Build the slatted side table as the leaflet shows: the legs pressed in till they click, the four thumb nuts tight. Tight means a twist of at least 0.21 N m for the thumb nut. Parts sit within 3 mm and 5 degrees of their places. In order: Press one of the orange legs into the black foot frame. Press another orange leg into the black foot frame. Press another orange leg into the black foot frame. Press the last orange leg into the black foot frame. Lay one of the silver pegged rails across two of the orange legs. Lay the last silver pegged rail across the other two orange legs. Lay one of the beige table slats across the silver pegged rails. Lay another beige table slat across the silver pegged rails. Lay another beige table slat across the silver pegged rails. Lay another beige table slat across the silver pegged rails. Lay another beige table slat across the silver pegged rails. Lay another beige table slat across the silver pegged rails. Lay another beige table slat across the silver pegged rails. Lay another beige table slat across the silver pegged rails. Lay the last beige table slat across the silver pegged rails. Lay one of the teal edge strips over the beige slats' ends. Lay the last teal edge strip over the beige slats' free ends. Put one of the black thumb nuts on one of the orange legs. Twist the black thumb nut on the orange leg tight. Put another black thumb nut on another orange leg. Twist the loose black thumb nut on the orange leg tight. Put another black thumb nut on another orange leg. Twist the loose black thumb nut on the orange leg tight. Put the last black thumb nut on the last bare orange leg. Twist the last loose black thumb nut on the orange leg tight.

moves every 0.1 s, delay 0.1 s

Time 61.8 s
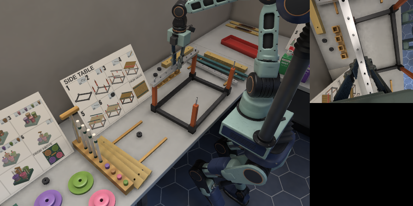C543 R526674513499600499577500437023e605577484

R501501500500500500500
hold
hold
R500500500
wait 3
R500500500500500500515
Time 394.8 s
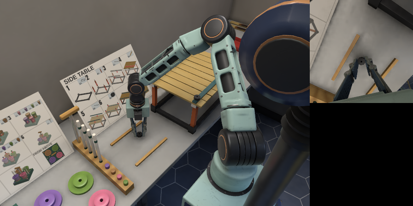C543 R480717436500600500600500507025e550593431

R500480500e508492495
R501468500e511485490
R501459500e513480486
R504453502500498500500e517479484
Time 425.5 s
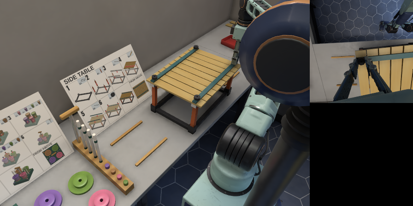C543 R599666512500600500441500419025e604602424

R499502499500530500514e499498499
R499502499500516500509
R500501500500505500500
R501499500
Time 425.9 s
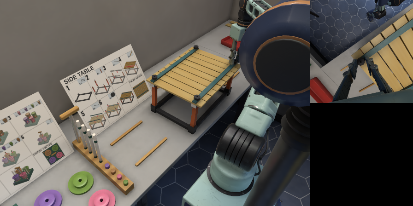C543 R599667512500600500411500454034e603601424

R500500500500498500500
R500500500500489500500
R501500500500477500500
R501500500500463500500
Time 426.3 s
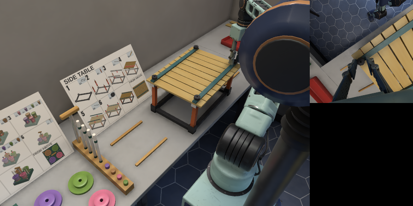C543 R599667512500600500417500444034e603601424

R500500500500452500500e506507501
R500500500500447500500
R500500500500447500500
R500500500500446500500e504506501
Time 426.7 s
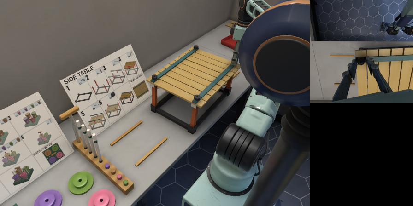C543 R599667512500600500464500407034e605603424

R500500500500447500500
R501500500500448500500e504507501
R500500500500447500500
R500500501500447500500
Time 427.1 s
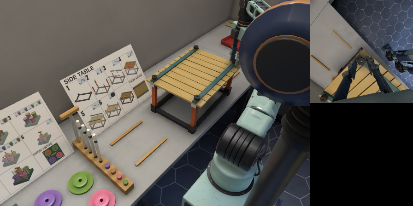C543 R599667512500600500542500409034e607605424

R500500500500448499500e503506502
R499500500500447500500
R500500500500447500500
R501499500500447500500e503506501
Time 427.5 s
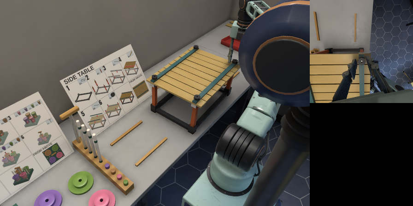C543 R599667512500600500597500477034e608608425

R500500500500447499500
R500501500500447499500
R500500500500447500500e502506502
R500500500500447500500
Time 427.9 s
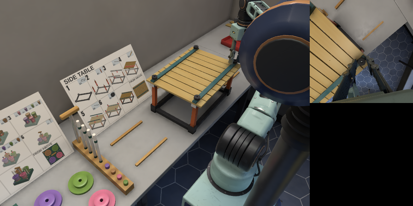C543 R599667512500600500589500546034e609609425

R500500500500447500500
R500500500500447499500e501505502
R500500500500448499500
R500500501500446500500
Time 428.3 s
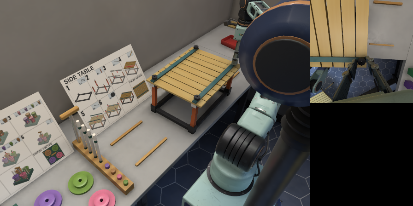C543 R599666512500600500530500595034e610612425

R500499500500448500500e502505501
R499500500500458500500
R500501500500471499500
R500500500500484499500
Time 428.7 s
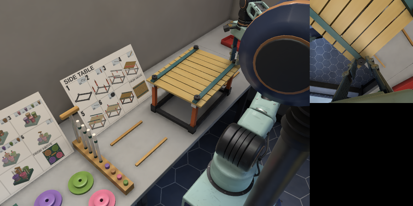C543 R599667512500600500458500591034e610614426

R500500500500495500500
hold
R500500500500500500466
hold
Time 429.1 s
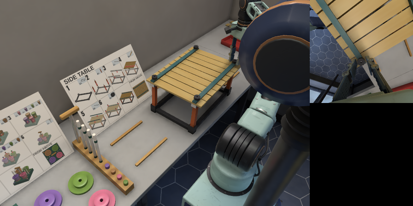C543 R599667512500600500445500584034e610614426

hold
hold
hold
hold
